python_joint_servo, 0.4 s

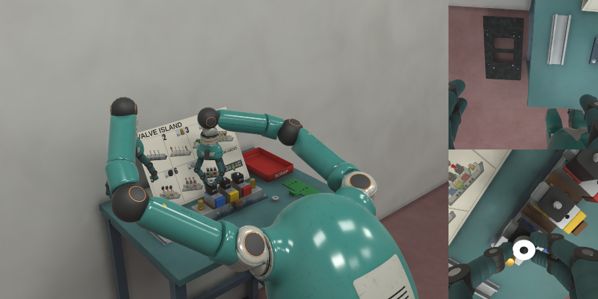R joints 136 36 -69 73 104 -105 -151, 531 22 127, -1 1 -100, -76 -65 0, 16, tips 0 -18 145, 12 15 146, -12 15 146. L joints 169 86 -104 84 -61 115 -57, 470 346 261, 0 0 -100, 0 -100 0, 126, tips 0 75 145, 12 -74 147, -12 -74 147. Torso joints 321. Base. Camera -750 920 1007, 72 -54 -44, -61 -79 -3
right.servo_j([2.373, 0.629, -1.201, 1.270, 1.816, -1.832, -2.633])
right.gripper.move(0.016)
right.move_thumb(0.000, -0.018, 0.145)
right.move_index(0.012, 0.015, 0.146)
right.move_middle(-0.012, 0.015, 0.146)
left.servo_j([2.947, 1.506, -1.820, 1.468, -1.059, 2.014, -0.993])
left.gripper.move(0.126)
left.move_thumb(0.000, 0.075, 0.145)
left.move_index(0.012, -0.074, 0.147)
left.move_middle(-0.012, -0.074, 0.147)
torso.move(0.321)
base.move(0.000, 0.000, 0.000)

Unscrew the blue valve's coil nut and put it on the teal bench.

right.servo_j([2.400, 0.638, -1.246, 1.274, 1.847, -1.806, -2.000])
right.gripper.move(0.024)
right.move_thumb(0.000, -0.023, 0.145)
right.move_index(0.012, 0.018, 0.146)
right.move_middle(-0.012, 0.018, 0.146)
left.servo_j([2.947, 1.507, -1.820, 1.468, -1.059, 2.014, -0.993])
